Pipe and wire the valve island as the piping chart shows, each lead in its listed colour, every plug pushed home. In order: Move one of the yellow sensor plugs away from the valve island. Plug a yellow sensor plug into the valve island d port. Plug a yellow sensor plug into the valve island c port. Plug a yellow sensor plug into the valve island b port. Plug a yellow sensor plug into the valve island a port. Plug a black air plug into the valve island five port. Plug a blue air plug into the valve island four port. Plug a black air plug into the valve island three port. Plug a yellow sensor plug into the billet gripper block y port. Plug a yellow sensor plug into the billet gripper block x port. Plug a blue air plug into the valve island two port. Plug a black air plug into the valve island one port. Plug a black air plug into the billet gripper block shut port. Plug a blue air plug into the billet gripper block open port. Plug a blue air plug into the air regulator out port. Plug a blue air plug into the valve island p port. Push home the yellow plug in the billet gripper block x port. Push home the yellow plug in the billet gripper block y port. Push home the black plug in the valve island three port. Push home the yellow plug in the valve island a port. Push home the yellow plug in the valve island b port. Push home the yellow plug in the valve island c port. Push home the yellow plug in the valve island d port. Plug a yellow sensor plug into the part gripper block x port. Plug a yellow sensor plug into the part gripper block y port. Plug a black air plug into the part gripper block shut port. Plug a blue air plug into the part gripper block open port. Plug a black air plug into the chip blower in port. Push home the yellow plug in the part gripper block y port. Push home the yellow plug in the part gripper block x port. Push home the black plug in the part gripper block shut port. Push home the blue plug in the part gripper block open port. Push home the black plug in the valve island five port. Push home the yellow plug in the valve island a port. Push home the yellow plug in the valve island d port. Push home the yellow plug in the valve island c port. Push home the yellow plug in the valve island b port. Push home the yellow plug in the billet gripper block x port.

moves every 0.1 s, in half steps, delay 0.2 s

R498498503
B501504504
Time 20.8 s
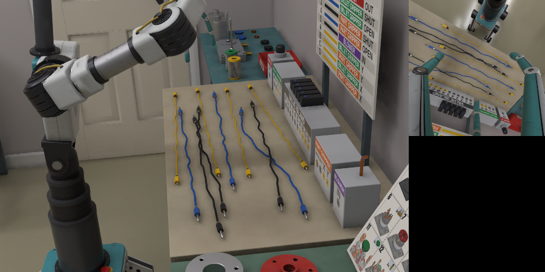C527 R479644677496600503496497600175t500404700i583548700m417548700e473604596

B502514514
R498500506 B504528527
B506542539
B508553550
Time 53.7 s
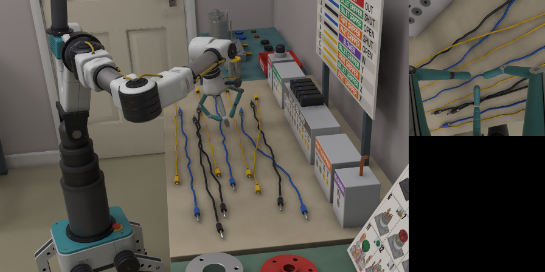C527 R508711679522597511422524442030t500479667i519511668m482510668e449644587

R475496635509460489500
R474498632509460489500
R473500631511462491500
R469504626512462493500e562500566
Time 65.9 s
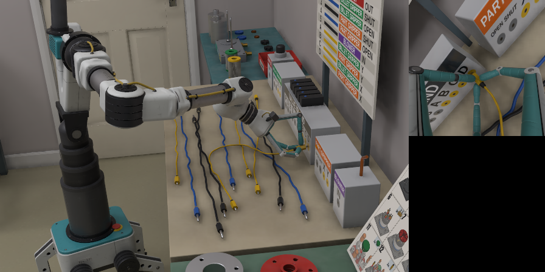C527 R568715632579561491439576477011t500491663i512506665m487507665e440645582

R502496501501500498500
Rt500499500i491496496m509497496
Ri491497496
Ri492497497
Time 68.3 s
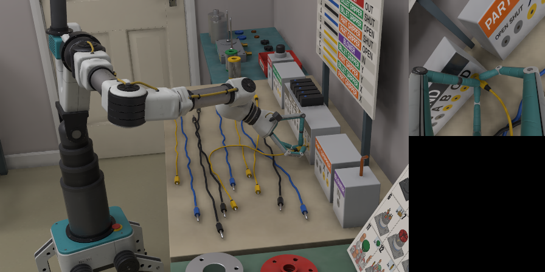C527 R571715632580560491440577477006t500501655i512505666m489507665e442646583

R506488506i477491484m520488486
Rt500499502i479494485
Ri480498488m520492487
hold
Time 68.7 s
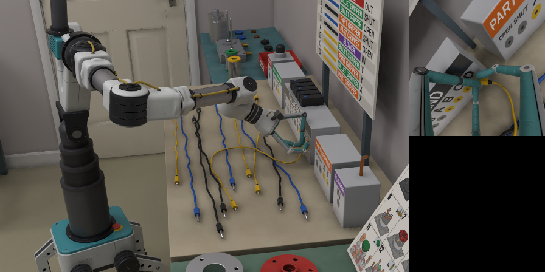C527 R572714633580559492440577477004t500502655i511496664m488503665e443646583

hold
Rt500504502i479501491m524487486
Rt500505502
Ri482504495m522485485
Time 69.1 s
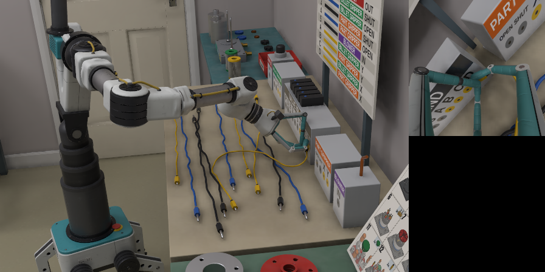C527 R572714633580560492440577477004t500503654i505489659m492507665e443646583

Rt500504502i484505497m522483484
Rt500504502i486506498m521482484
Rt500504502i487505499m520483482
Rt500504502i487505500m521483481
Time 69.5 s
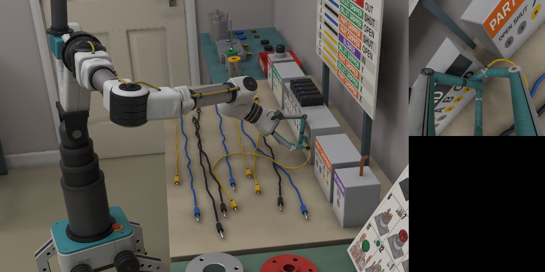C527 R572714633580560491440577477009t500511654i494484654m501505667e443646583

Rt500504502i487504500m521483480
Rm521483480
Rt500480514i517516515m488502503
hold
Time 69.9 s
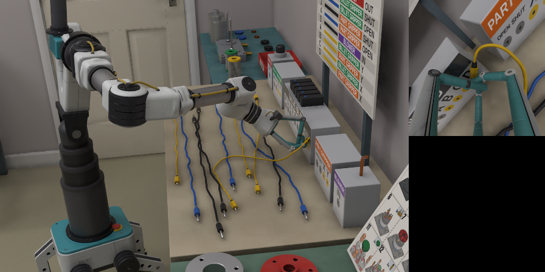C527 R571714633580559491440577477021t500518653i485485652m510498665e442646583

hold
Ri513514511
Rt500508497i482496490m525483478
Rt500489508i503510503m501499498
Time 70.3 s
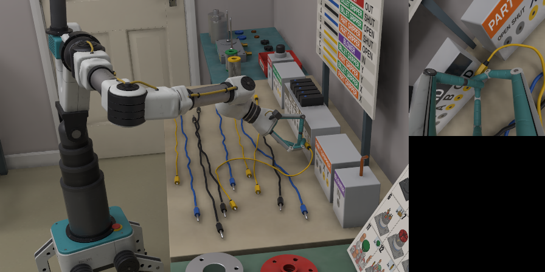C527 R571713633580559491441577477003t500510658i496491662m498502669e442646583

Ri504510505
Rm495502500
hold
hold
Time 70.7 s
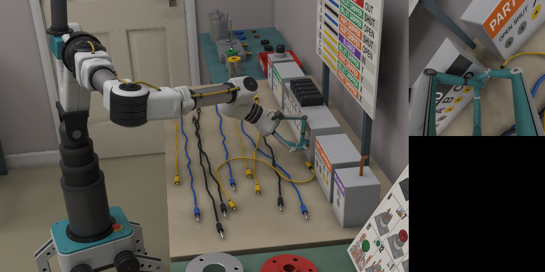C527 R572714633580560492440577477001t500509659i498491663m498501669e443646583

hold
hold
Ri503510504
hold
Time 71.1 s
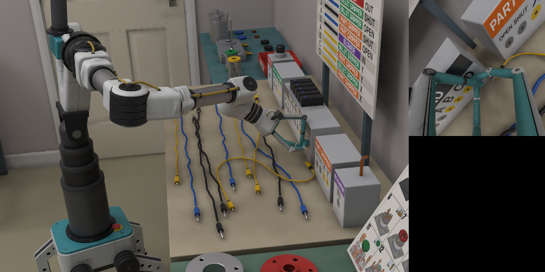C527 R572714633580560492440577477001t500509660i499491664m497501669e443646583

hold
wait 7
R494496501
R488494499i505507504
R478490497501500503500t500487508i507508504m499501498
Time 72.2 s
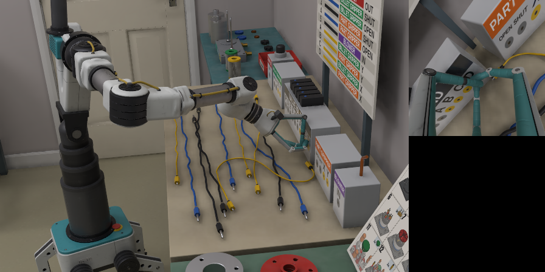C527 R572714633580560491440577477001t500509660i499491664m497501669e442646583

R467488492504502505500t500489507i504507503m501500498
R452484482509502508500t500485507i504511502m497503498
R440482472513504513500t500490507i498507500m501502498
R430482460517504518500t500486506i503506499m497506498
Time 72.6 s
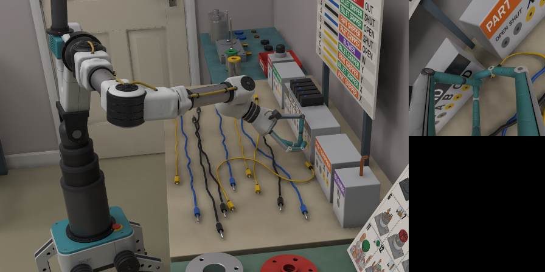C527 R569713632579561492439576478000t500506661i506495668m495500670e440645582

R429482459519504522500t500492505i497503498m503503498e431498478
R436482459520504521500t500488504i502506498m498505498
R444484465517502518500t500489500i507507499m492505499
R457490474513502513500t500487500i511507500m489506500
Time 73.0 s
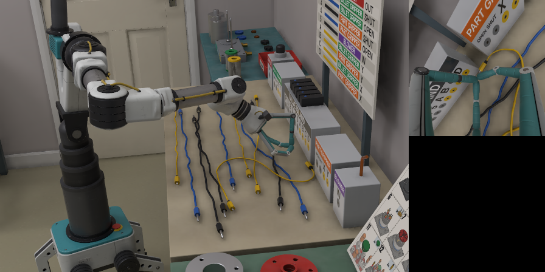C527 R558711626573569495432571486003t500493667i508502668m492504668e429644578

R471492486508500510500
R486496493m496502500
hold
R496498499
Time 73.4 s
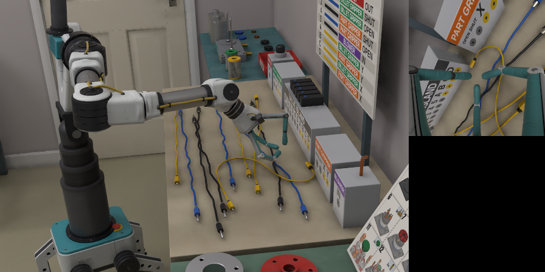C527 R550710621566575500425566493027t500480668i517510668m483510668e420644576

hold
hold
hold
R493494503501502503500
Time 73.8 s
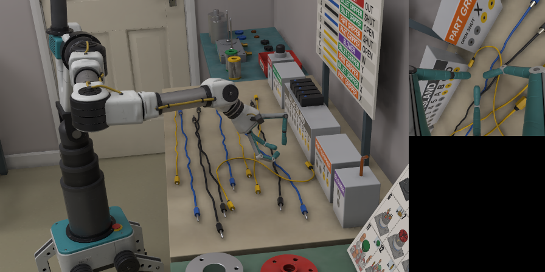C527 R549710621565576501424565493029t500479668i518511668m482511668e420644576

R487492501501504510500
R478486500501504517500
R471484497499506526500
R463478497498506532500
R458476498497508537500
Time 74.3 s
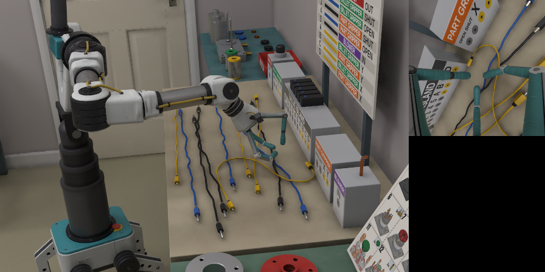C527 R547710621561579500421561494029t500479668i518511668m482511668e420643576

R457476500499508538500
R461478498499508533500
R469482499499506526500
R478486497498504518500
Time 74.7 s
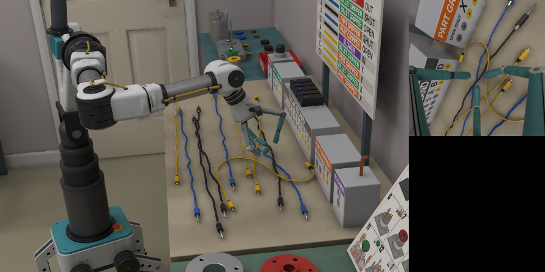C527 R540707620544590497410544498029t500479668i518511668m482510668e425643577

R486492500
R493496500499500504500
hold
hold
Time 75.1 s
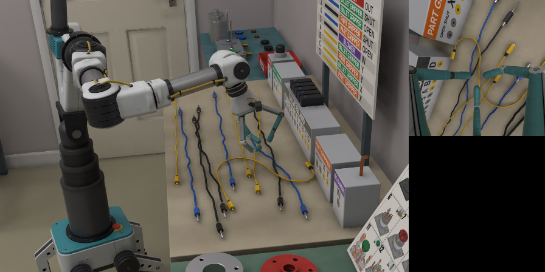C527 R534706619533594495406533500029t500479668i518511668m482510668e428642578

hold
hold
Rt500491510i507504510m493504510
Rt500467526i527515526m473516526
Rt500442531i549529531m450529531
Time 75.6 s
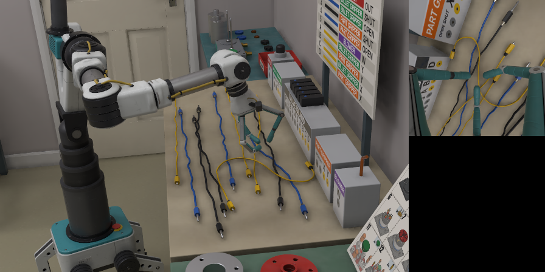C527 R534706619532595496405532500030t500479668i519511668m482511668e428642578

Rt500443520i554531520m446531520
Rt500466506i536521506
Rt500482499i516509499m484509499
hold
